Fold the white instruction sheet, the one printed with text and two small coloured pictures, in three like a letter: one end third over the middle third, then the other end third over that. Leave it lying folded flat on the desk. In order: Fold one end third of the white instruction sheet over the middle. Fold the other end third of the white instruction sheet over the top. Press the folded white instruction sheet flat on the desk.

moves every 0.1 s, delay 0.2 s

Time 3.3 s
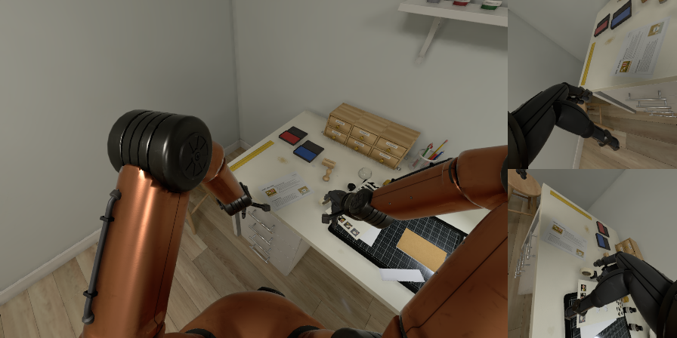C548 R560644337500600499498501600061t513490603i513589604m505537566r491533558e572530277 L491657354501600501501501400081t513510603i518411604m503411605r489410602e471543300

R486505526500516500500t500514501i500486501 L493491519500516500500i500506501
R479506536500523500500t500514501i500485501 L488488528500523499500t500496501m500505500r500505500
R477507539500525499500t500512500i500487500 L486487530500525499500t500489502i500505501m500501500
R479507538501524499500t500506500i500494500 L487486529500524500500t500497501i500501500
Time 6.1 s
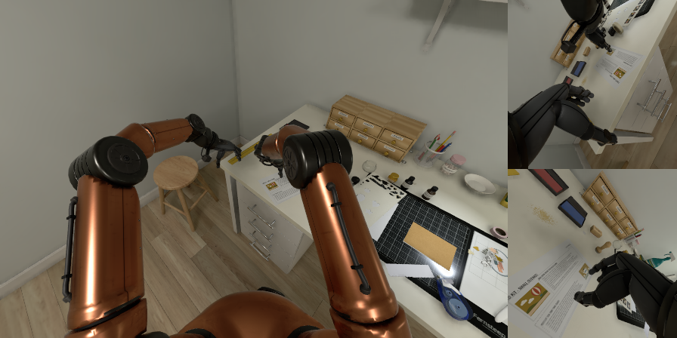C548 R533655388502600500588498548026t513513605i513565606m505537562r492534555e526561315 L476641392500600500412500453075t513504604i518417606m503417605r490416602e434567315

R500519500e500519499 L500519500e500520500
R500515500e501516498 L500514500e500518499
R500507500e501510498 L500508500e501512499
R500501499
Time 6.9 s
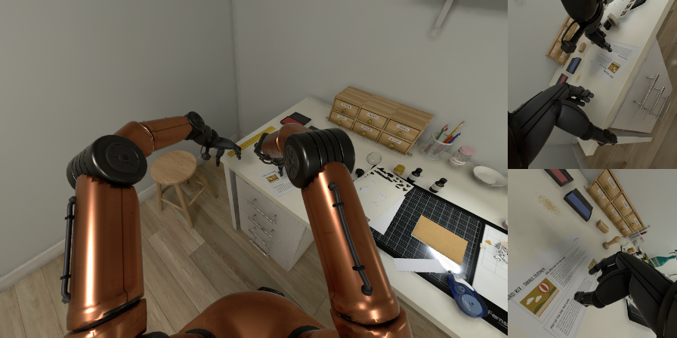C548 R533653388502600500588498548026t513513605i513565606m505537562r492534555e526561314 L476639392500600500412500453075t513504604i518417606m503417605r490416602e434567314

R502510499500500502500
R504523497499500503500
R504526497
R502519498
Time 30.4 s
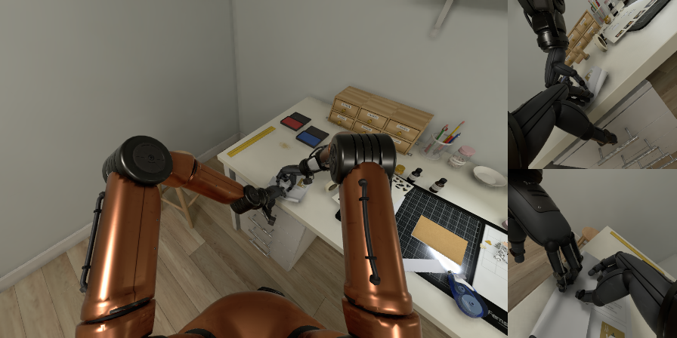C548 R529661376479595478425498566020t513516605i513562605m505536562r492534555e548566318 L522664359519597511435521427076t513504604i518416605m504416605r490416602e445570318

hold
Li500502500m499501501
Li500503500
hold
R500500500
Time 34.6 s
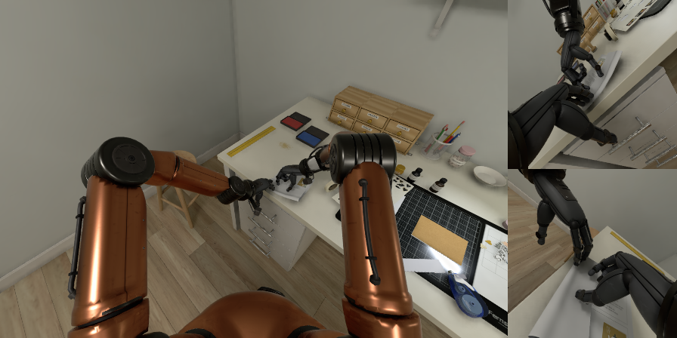C548 R529661376479595478425498566020t513516605i513562605m505536562r492534555e548566318 L511662366519598511435521427075t513504604i517417605m503417605r490417602e437570316

L500504500i500501501
Lm500501501
hold
Lm501501501
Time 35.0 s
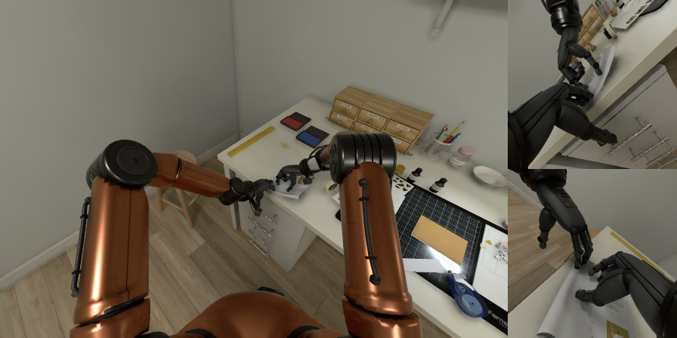C548 R529661376479595478425498566020t513516605i513562605m505536562r492534555e548566318 L512664367519597512435522427076t513504604i518417605m503416604r489416602e437572317

Lm501501501
L500502499
L500496499
L498489500m500501501
L489478506499502501500m500501501
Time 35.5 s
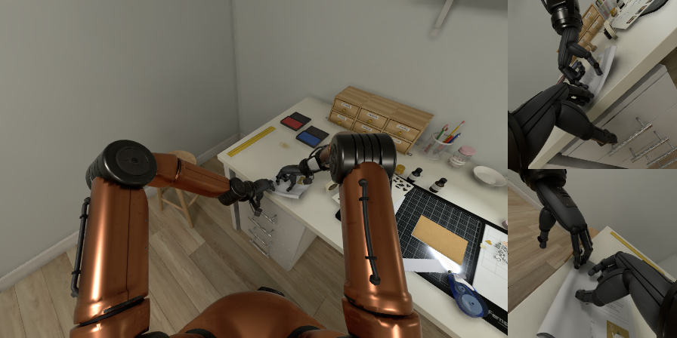C548 R529661376479595478425498566020t513516605i513562605m505536562r492534555e548566318 L512664367520597512435522427075t513504604i518417606m503416605r490416602e437572317

L481471510499504500500
L485480508500503500500m500500499
L494493503
hold
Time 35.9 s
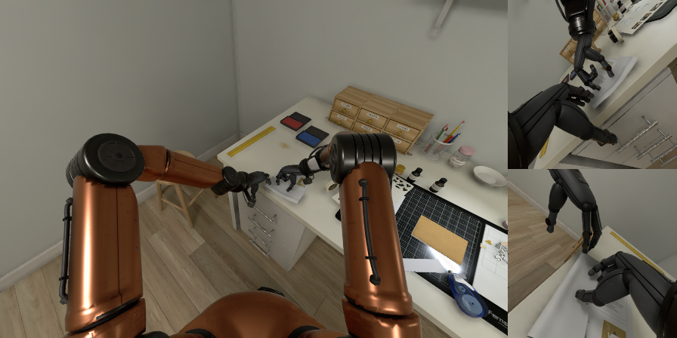C548 R529661376479595478425498566020t513516605i513562605m505536562r492534555e548566318 L507655369519598510433521429075t513504604i518417606m504417606r490416602e434566314

hold
R500502500500500499500 L484492514499505503500
R500505500501500498500 L469484528498510506500
R499507500501500498500 L462481534498512507500
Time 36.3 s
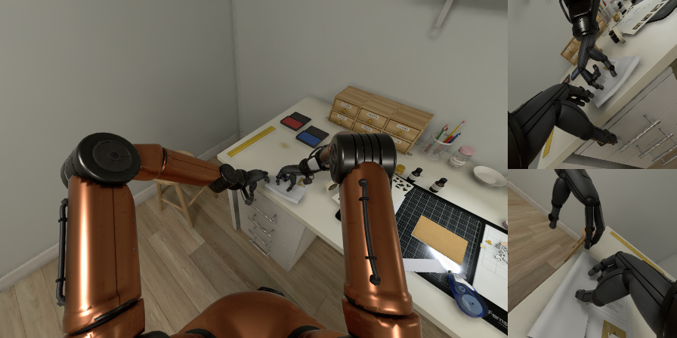C548 R529661376479595478425498566020t513516605i513562605m505536562r492534555e548566318 L506654369519598510432521429075t513504604i518417606m504417605r490416602e433565313

R499506499501500498500 L462481534497512507500
L462481533497512507500e502508505
L463482533498512507500e506513509
L466483533498512506500e510520511
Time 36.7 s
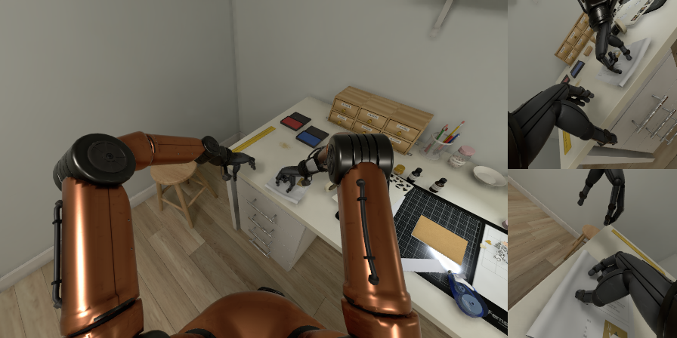C548 R528663376481596479425500566021t513516605i513562605m505536562r492534555e547566319 L492647383511599505420512441075t513504604i518417606m504417605r490416602e431565312

L467484531498511506500
L478489519498507504500
L492495507
L499498501
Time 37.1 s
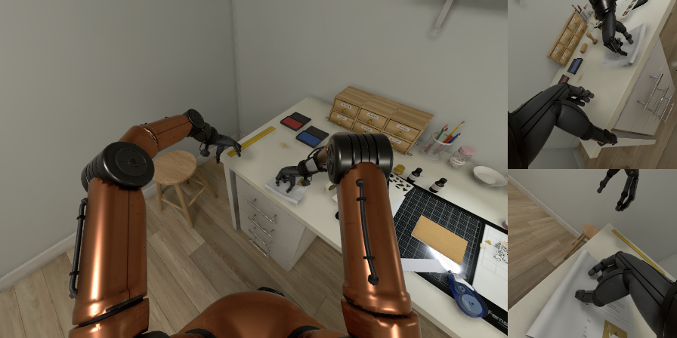C548 R528663376482596479425500566021t513516605i513562605m505536562r492534555e547566319 L475639398501600500410501457075t513504604i518417606m504417605r490416602e435573317

Rt499501500
R500503499500501500500
R498503500500508500500
R496503500500516501500 L500500500
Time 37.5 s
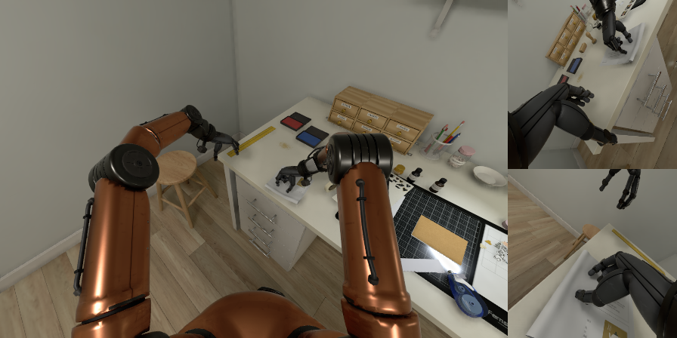C548 R528663376482596479425500566021t513516605i513562605m505536562r492534555e547566319 L474638398500600500409500458075t513504604i518417606m504417605r490416602e436575318

R493503501501521501500
R491504501501524501500t501502499
R493504500500527501500
R497504499500530501500t502503500
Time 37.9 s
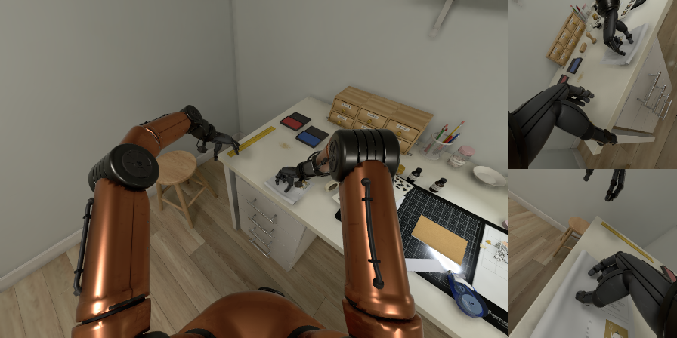C548 R527663377478596484439500579022t511515605i513562605m505536562r492534555e546562317 L474638398500600500410500457075t513504604i518417606m504417605r490416602e436575318

R500504497499531500500e488488494
R501504496499532500500e464491495
R501504497500534500500t503500501e447496494
R503504497500537500500e438501491
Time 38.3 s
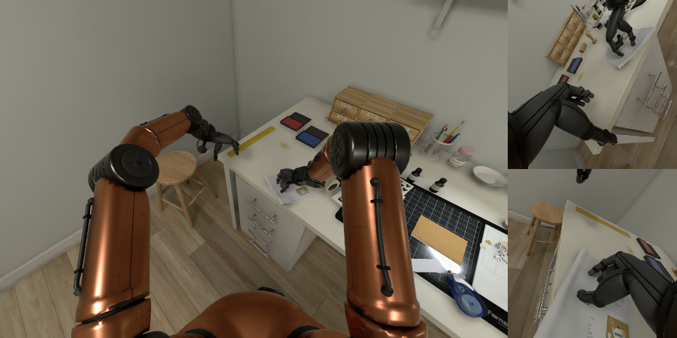C548 R526663377473596494477500597019t511518604i513562605m505536562r492534555e545556314 L474638398500600500410500457075t513504604i518417606m504417605r490416602e436575318

R503504497500540500500e431506488
R502504498500541499500t502498501e429513484
R502504498500542499500
R502505498500543500500t501498500
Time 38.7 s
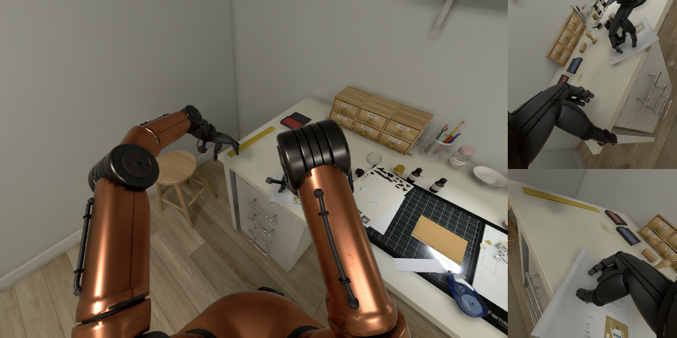C548 R527663377473596508530500595018t513518604i513562605m505536562r492534555e522555310 L474638398500600500410500457075t513504604i518417606m504417605r490416602e436575318

R502505498500543500500t501498500
R503505497500543499500t501498500i499501500
R504505497500542499500t501498500
R505505497500541500500e474543494
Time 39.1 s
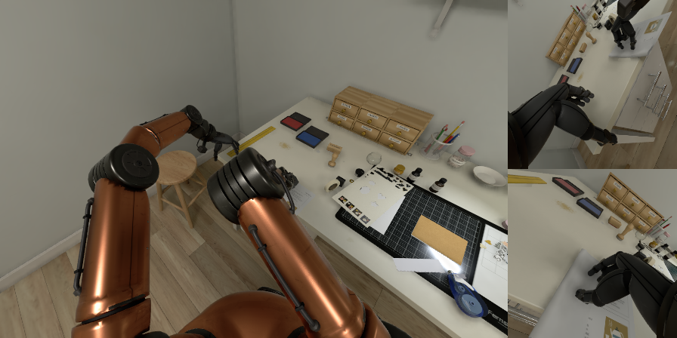C548 R529663377485596523584500554019t513517604i513561605m505536562r492534555e497564302 L474638398500600500410500457075t513504604i518417606m504417605r490416602e436575318

R505505498500540500500i499503500e488537502
R506504498499538499500i499504500
R506504498499536499500
R506504499499534500500i499505500
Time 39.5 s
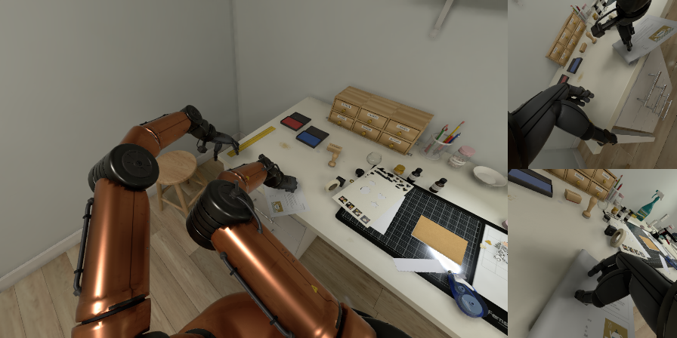C548 R531663376500596528600500498020t514515604i513560605m505536562r492534555e485579298 L474638398500600500410500457075t513504604i518417606m504417605r490416602e436575318

R505504499500531500500t499501501i499504501
R506504499500528500500
R505504499499525500500
R505505499499522500500t500501500
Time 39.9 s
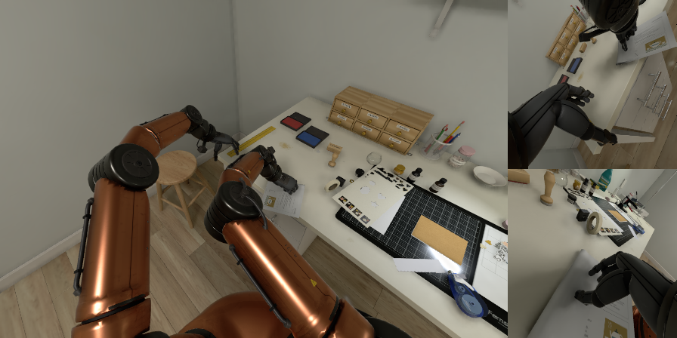C548 R533663375513596525588500452021t513515605i512562605m505536562r492534555e489589305 L474638398500600500410500457075t513504604i518417606m504417605r490416602e436575318

R504505499499516500500i500504500
Ri500503500
Rt502502500
Ri500502500
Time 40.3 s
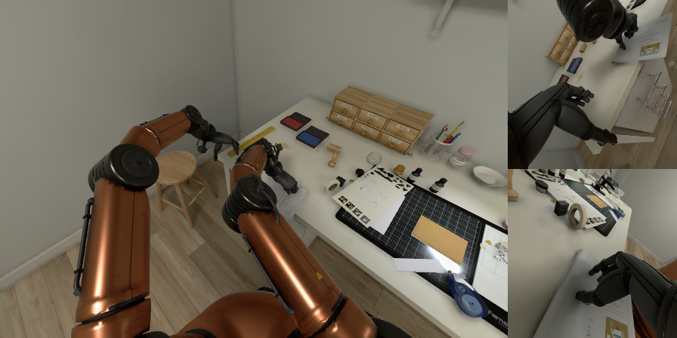C548 R535663375519596520573500431022t511515605i512563606m505536562r492534555e497593311 L474638398500600500410500457075t513504604i518417606m504417605r490416602e436575318

Ri500501500
R505505501t502502499
R508505503
R510505504t503503499
R509504504
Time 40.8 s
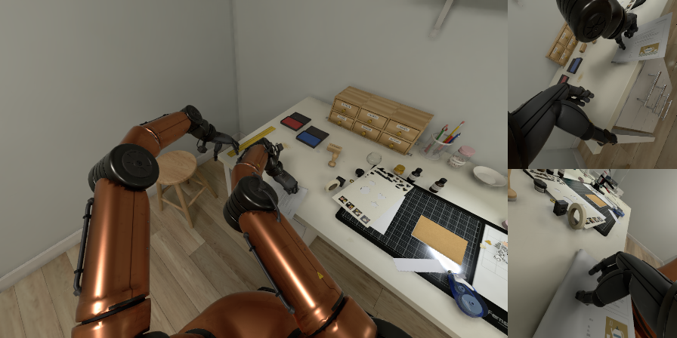C548 R535663375519596520572500430022t512515605i512564605m505536562r492534555e498593312 L474638398500600500410500457075t513504604i518417606m504417605r490416602e436575318

R507504503t501501500i500500501
Rt499498501i500503501
R502501501t499496501i501504501
R501495500t499498500i501503500
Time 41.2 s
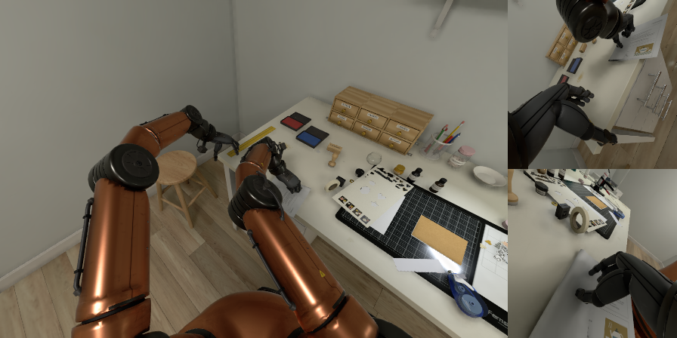C548 R538663376520596519572499430019t514518604i512563605m505536562r492534555e500594313 L474638398500600500410500457075t513504604i518417606m504417605r490416602e436575318

R501483500t499493500i501508500
R500470500i500505500
R500472498499491499500t499496500i499503500
R498485496496476498500i499499500
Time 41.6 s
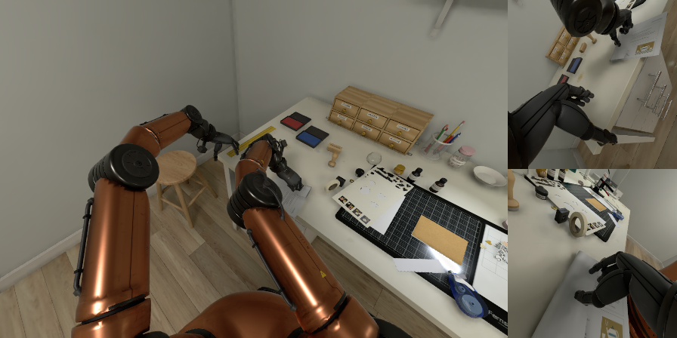C548 R538658376519596519572500430027t513513604i513568606m505536562r492534555e500592313 L474638398500600500410500457075t513504604i518417606m504417605r490416602e436575318

R497495493494466497500
R497497492493464497500
R498497493493464497500e478483475 L514502497500502501500
R498498494493464497500 L536507493500506501500
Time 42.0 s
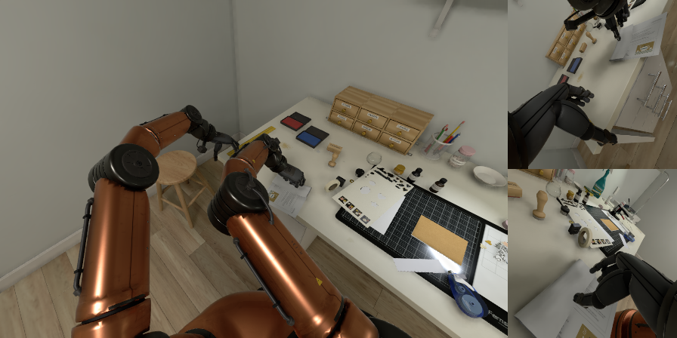C548 R538652375515597519589495455030t513510604i512569606m505536562r492534555e492583306 L474638398500600500410500457075t513504604i518417606m504417605r490416602e436575318

R498498494494463497500 L551510490500508501500
R498497494494463498500 L554511489500508501500
R497497493494464498500 L554510489500508501500
R497497494494464497500 L553511490500508501500
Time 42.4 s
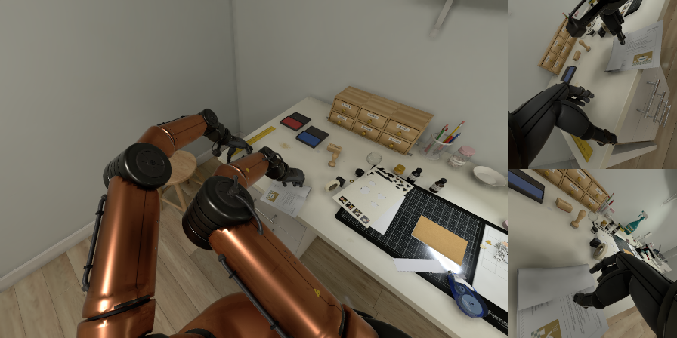C548 R537651371509598515598489516030t513510604i512569606m505536562r492534555e485574296 L490642395499600499406499465075t513504604i518417606m504417605r490416602e442575319

R497497494493463497500 L554511490500508501500
R497497494493464498500 L553511489500508501500
R498498496496474499500 L539516492500506501500
R499499498499488499500 L517525496
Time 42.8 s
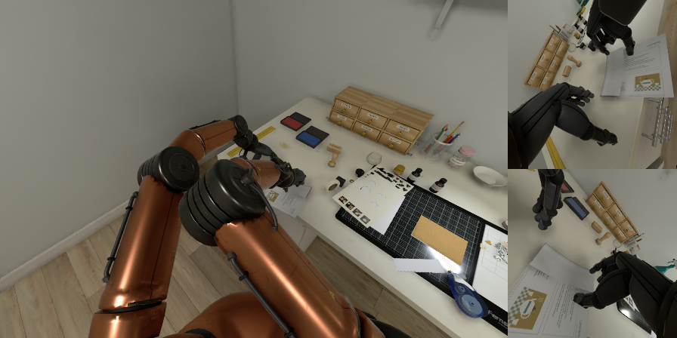C548 R535650368506599509575490566030t513510604i512569606m505536562r492534555e489561292 L513647390497600499403497477075t513504604i518417606m504417605r490416602e456579321

L502522499
L498510500
L500501500
hold
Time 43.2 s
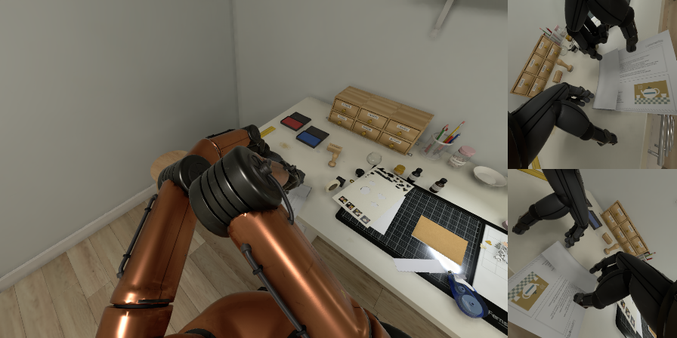C548 R535650367506600507562491578030t513510604i512569606m505536562r492534555e494555292 L520655388496600499402496481075t513504604i518417606m504417605r490416602e463586322

R500499500
L501505499
L503512499500499500500
L503514499
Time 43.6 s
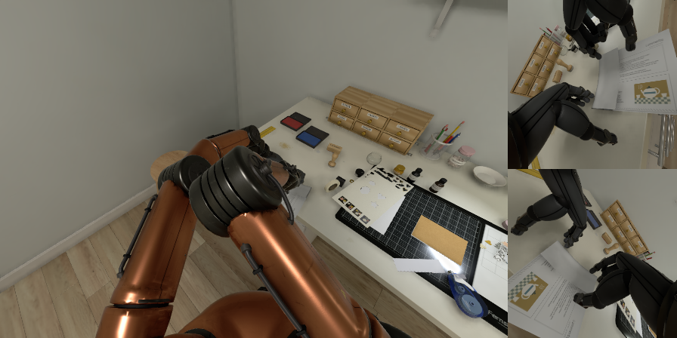C548 R535650368506600507562491578030t513510604i512569606m505536562r492534555e494555292 L520655389496600499402496481075t513504604i518417606m504417605r490416602e463586322

R500500500 L502512500
L500509500
L500507500
L500505500i500500499
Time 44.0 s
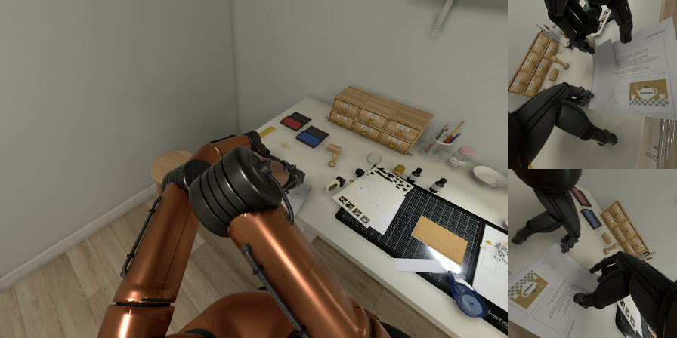C548 R535650368506600507562491578030t513510604i512569606m505536562r492534555e494555292 L521661388496600499402496480075t513504604i518417606m504417605r490416602e464590323

hold
Lm499499501
hold
Li499499500
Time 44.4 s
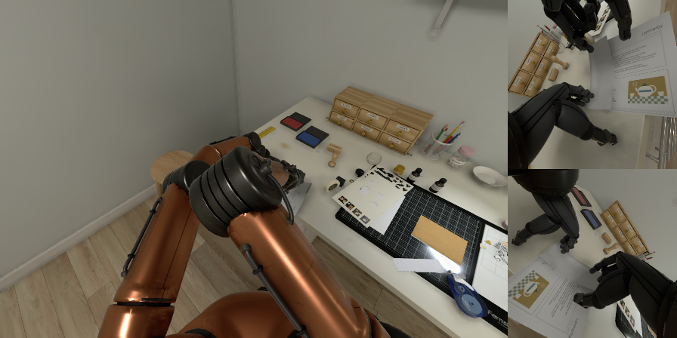C548 R535650368506600507562491578030t513510604i512569606m505536562r492534555e494555292 L521662389498600500402498480075t513504604i518417605m504418604r490416602e464591323

hold
Lm499498501
hold
R498501497502499499500t500499500i500501499
R493505490508497496500 Lm499498501
R491506487511495495500i500501500
R495503492507497496500
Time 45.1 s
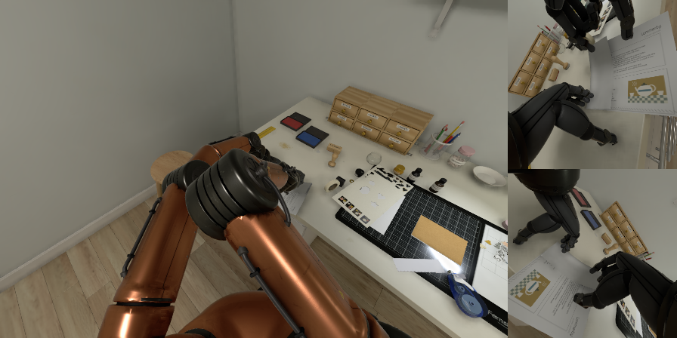C548 R534650367507599510561488578030t513510604i512569605m505536562r492534555e492555292 L521661389498600500402498480075t513504604i517416605m504417605r490416602e464591323

Re495503496 Lm499498501
R501500500 Li501501500
R499501498502499499500t500498500i500501500
R493505490508497496500e482516486
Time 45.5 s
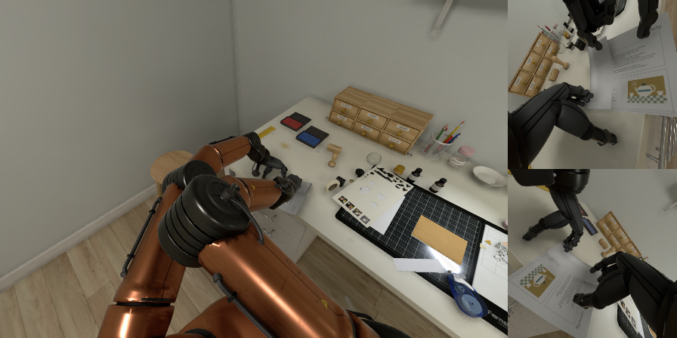C548 R532652364511598519558478579031t513510604i512570606m505536562r492534555e483562286 L521661389498600500402498480075t513504604i517416605m504417605r490416602e464591323

R491506486511496495500t500499500e475524479
R495503491507497496500e487512488
Re504495502
Re513485509 Lm499498501
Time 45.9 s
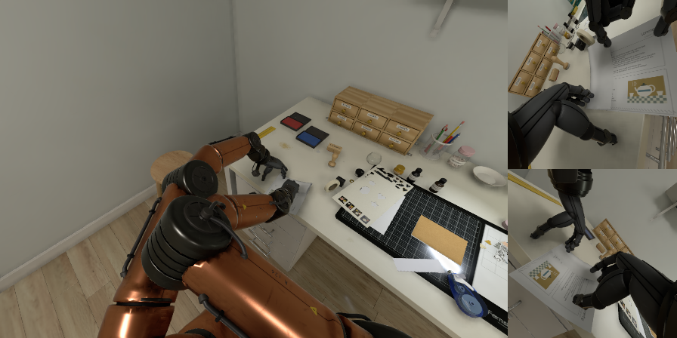C547 R530653360515594530553467578033t512508604i512571606m505536562r492534555e477567281 L521661389498600500402498480075t513504604i518417605m503417605r490416602e464590323

Re516483511
Re519481512
Re522480514
Re526480516
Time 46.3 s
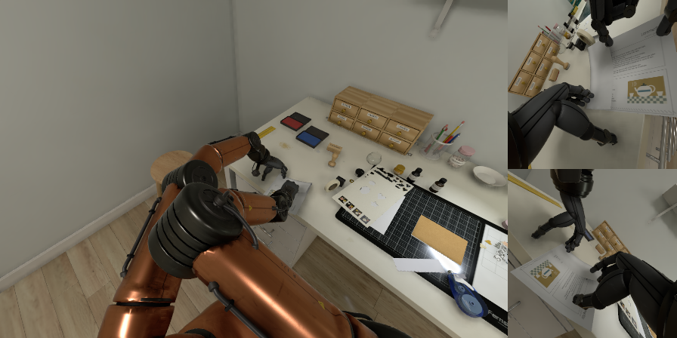C548 R530653360516594531552466578033t512508604i512571606m505536562r492534555e481563283 L521661389498600500402498480075t513504604i518417605m503417606r490416602e464590323

R497503495504500499500t500502500i500499500e519487512
R485512477513499495500t501505500i501496500m500500499r500500499e486515495
R479520467519498491500t500501500i501500500m500501500r500500501e462540484
R487525480516498492500t500505500i500496500m500500499r500500499e474543499 Lm499497500
